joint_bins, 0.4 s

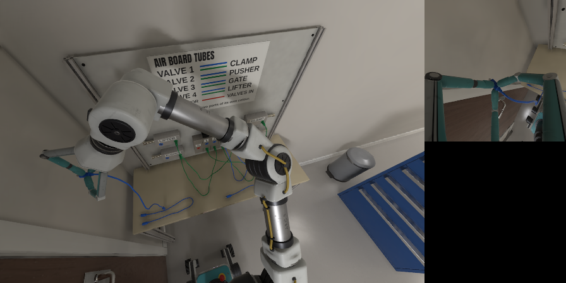R joints 140 9 -74 66 -55 79 -5, 471 250 484, 15 67 -72, -15 -71 -69, 9, tips 0 -9 166, 11 5 167, -10 5 167. Torso joints 204. Base. Head -16 53. Camera 219 -25 864, 57 -17 -80, -28 -96 0

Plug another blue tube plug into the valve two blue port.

127 117 123 101 124 130 118 0 128 128 129 128 128 128 128 128 128 128 128 128 128 128 128
